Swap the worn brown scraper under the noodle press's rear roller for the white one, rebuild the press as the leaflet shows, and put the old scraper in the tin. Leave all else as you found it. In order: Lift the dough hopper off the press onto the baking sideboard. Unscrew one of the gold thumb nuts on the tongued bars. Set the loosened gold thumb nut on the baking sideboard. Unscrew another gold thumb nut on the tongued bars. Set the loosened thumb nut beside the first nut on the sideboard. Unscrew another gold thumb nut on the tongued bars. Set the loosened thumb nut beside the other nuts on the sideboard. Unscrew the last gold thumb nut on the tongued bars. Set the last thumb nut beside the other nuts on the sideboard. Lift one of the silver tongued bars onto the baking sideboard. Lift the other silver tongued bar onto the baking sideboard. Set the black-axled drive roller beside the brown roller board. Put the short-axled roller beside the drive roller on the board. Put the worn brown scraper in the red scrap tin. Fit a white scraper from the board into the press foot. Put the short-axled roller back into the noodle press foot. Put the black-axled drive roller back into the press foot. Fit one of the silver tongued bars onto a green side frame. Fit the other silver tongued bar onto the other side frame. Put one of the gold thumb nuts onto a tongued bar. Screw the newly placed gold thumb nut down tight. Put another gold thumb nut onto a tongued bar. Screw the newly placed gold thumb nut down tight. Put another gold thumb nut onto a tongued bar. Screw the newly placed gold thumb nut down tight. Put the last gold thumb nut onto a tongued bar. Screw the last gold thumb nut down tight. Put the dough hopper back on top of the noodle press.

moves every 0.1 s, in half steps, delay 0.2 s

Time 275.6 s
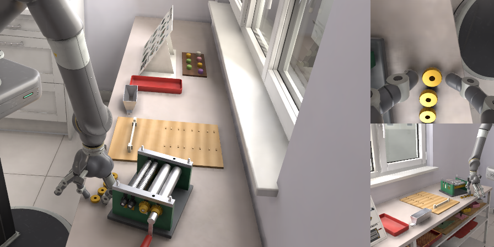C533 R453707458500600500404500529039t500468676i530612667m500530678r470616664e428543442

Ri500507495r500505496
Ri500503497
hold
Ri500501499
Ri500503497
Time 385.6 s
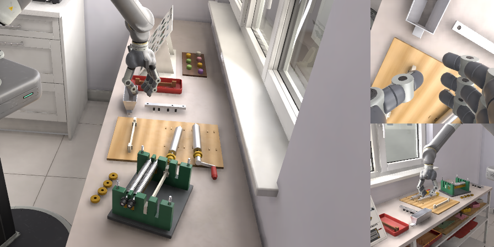C533 R474678575505600503591495541024t500475675i530522678m500522678r470522678e423539520

R489530416499532504500
R492536419499532504500
R495544429499530504500
R496552441499524502500
R496552455498514501500
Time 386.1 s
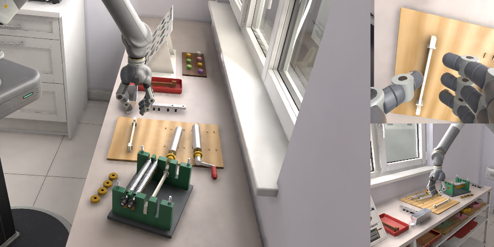C533 R472685553501600501599499511024t500475675i530522678m500522678r470522678e425538514

R497544474500506500500
R498526486
hold
hold
hold
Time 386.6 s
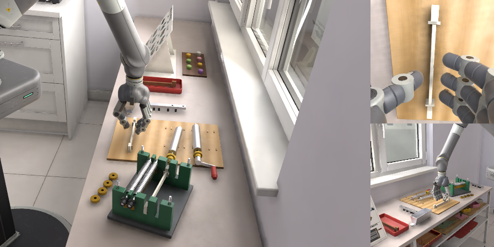C533 R471696544500600501600500501024t500475675i530522678m500522678r470522678e430542514

R500510500t500503500i500497500m500497500r500497500
R502520499t500502500i500499500m500499500r500499500
R502522499i500498500m500498500r500498500
R500520500t500502500
R498512501t500506498i500497499m500496499r500496499
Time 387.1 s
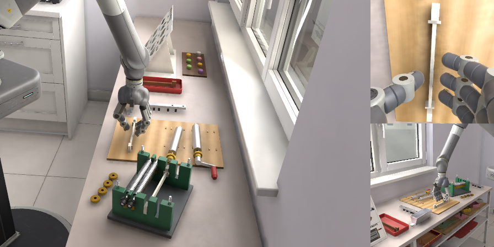C533 R471699544500600501600500501021t500477675i530521678m500521678r470521678e432544515

Rt500501500i500499500m500499500r500499500
Rt500504498i500497499m500497499r500497499
Rt500498502i500500501m500501501r500501501
R500500500
R500504500t500498502i500501501
R500508500
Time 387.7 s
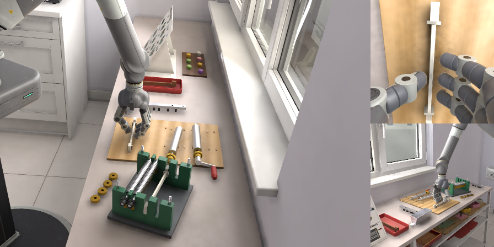C533 R471701544500600501600500501017t500479676i530519678m500519678r470519678e432545516

R500510500
R500510500
R499510498
R500510500
R500506500
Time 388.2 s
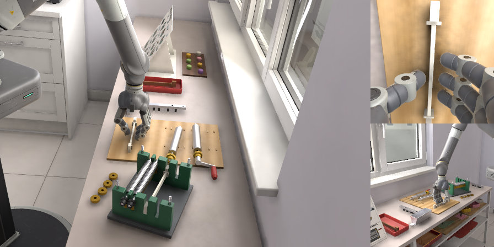C533 R471704544500600501600500501018t500478676i530519678m500520678r470519678e434547517

hold
hold
Rt500506500i500495500m500494500r500494500
hold
Rt500506500i500494500m500494500r500494500
Rt500506500i500494500m500494500r500494500
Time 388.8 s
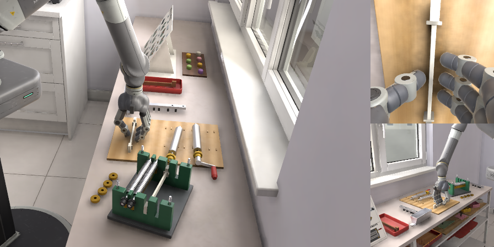C533 R471705544500600501600500501014t500480676i530517678m500517679r470517679e434548517

Rt500506500i500494500m500494500r500494500
Rt500506500i500494500m500494500r500494500
Rt500504498i500498499m500498499r500498499
Rt500509495i500496497m500496497r500496497
Rt500514493i500494496m500493496r500493496
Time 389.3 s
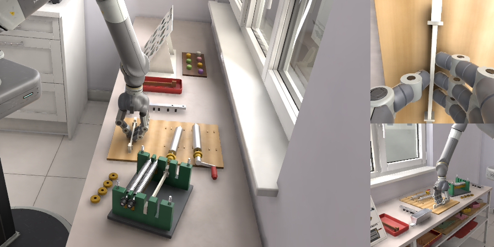C533 R471704544500600501600500501002t500485677i530511679m500511679r470511679e434547517

Rt500515493i500493497
Rt500513494
Rt500513494
hold
hold
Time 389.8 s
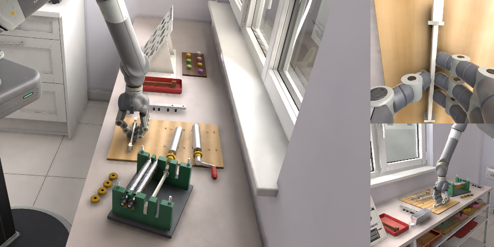C533 R471705544500600501600500501001t500487676i530511678m500511678r470511678e434548517

R500492500
R500482500
R502470499
R501458498500502500500
R502444493
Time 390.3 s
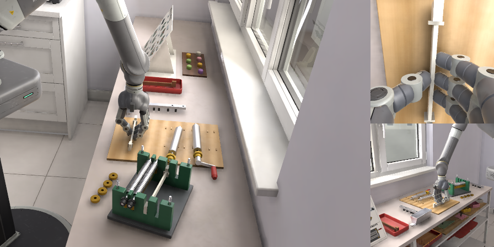C533 R472700544500600501600500501001t500487676i530511678m500511678r470511678e432545516

R506434490501502502500
R512436482501506502500
R517444472498508501500
R524450458498508501500
R529452447500508500500
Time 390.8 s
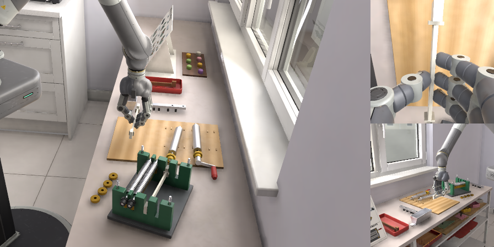C533 R474685540500600501600500497001t500487676i530511678m500511678r470511678e425535509

R534456435501508502500
R536460428501508502500
R541466429500508500500
R539474429498508501500
R537480432498506501500
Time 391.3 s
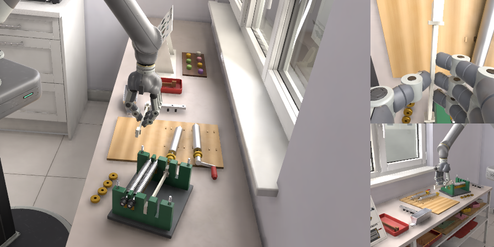C533 R485672521500600501599500488001t500487676i530511678m500511678r470511678e423530497

R538484436500506500500
R541486437500506500500
R543488437500506500500
R545490436500506500500
R546490434500506500500
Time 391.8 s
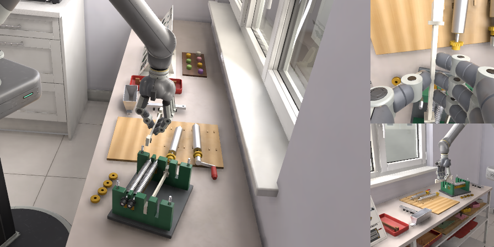C533 R495668505500600501599500483001t500487676i530511678m500511678r470511678e426531489

R544490432499506498500
R539490431499506498500
R534492428498506501500
R530494428500506500500
R520498428499506498500
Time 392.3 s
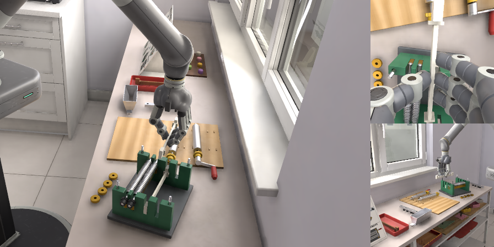C533 R508666484500600500597500477001t500487676i530511678m500511678r470511678e430535482

R507500426499506498500
R497506422500504500500
R490514418500504500500
R488526433
R489534453500502500500
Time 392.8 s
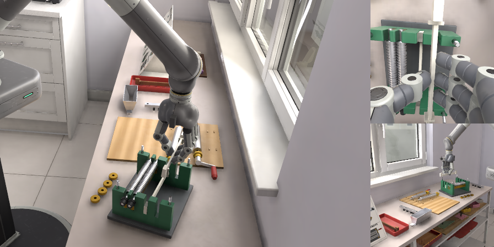C533 R509667464500600501596500473001t500487676i530511678m500511678r470511678e432537472

R496542476
R499540490
R499524498
R498506501
R498500501
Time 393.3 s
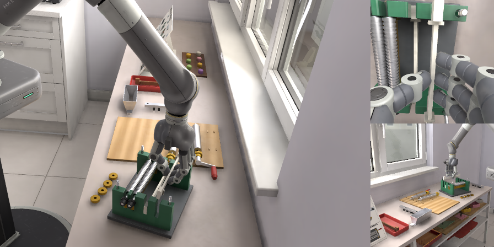C533 R508677458500600501596500472001t500487676i530511678m500511678r470511678e436541468

hold
hold
R500502500
R502506501
R502508501500502500500
R501508502
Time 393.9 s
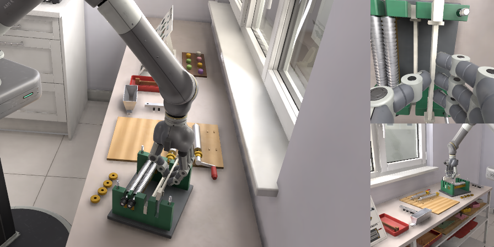C533 R508677458500600501596500472001t500487676i530511678m500511678r470511678e436541468

R500508500
R499510498
R499510498
R500510500
R500510500
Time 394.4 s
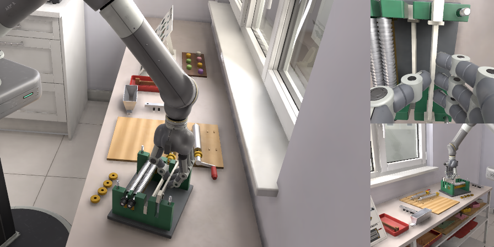C533 R508680458500600501596500471001t500487676i530511678m500511678r470511678e437543468

R500512500
R500512500
R500510500
R500510500
R500510500
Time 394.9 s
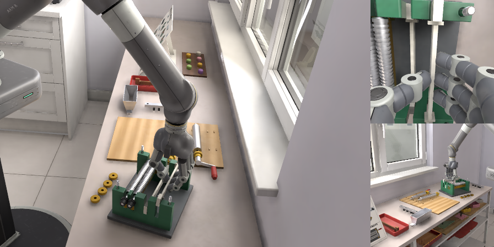C533 R508683458500600501596500471001t500487676i530511678m500511678r470511678e439545468

R500510500
R500510500
R500510500
R502512499
R502512499
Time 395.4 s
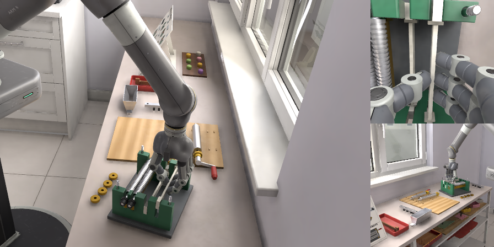C533 R508687458500600501596500471001t500487676i530511678m500511678r470511678e440546468

R500512500
R500510500
R500510500
R502510499
R500510500
